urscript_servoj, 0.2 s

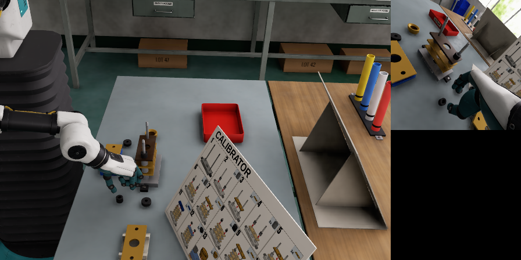R joints -20 67 102 70 -37 -12, 386 -472 861, 0 0 -100, 95 32 0, 35, tips 15 21 124, 24 72 125, 6 72 125, -10 40 66, -21 39 60. Torso joints 400. Base. Camera 498 -1347 1683, 8 81 -58, 100 -8 3
servoj([-0.3565, 1.1723, 1.7806, 1.2267, -0.6521, -0.2025])
rq_move(161)
set_thumb([0.015, 0.021, 0.124])
set_index([0.024, 0.072, 0.125])
set_middle([0.006, 0.072, 0.125])
set_ring([-0.010, 0.040, 0.066])
set_little([-0.021, 0.039, 0.060])
set_torso([0.400])
set_base([0.000, 0.000, 0.0000])

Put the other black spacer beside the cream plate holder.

servoj([-0.2018, 1.1453, 1.7741, 1.2204, -0.8054, -0.1851])
rq_move(160)
set_ring([-0.010, 0.041, 0.066])
set_little([-0.021, 0.039, 0.059])
